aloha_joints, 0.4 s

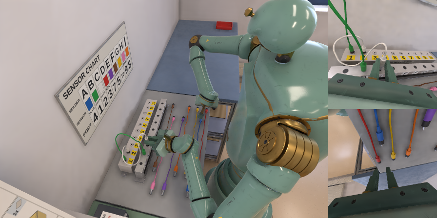R joints 87 29 -124 133 113 -128 69, 261 -241 66, 1 -58 -82, 100 0 1, 21. L joints 29 32 -62 120 0 -72 82, 492 78 106, 87 -24 -42, -26 -96 0, 14. Torso joints 323. Base. Camera 269 549 836, 20 -67 -72, -97 -24 -5
[0.514, 0.565, -1.074, 2.090, 0.007, -1.261, 1.436, 0.13, 1.515, 0.511, -2.171, 2.325, 1.972, -2.236, 1.197, 0.19, 0.323, 0.000, 0.000, 0.000]

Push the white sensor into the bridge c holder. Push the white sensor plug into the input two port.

[0.517, 0.562, -1.073, 2.083, 0.007, -1.255, 1.434, 0.00, 1.498, 0.517, -2.202, 2.327, 1.951, -2.237, 1.209, 0.19, 0.323, 0.000, 0.000, 0.000]
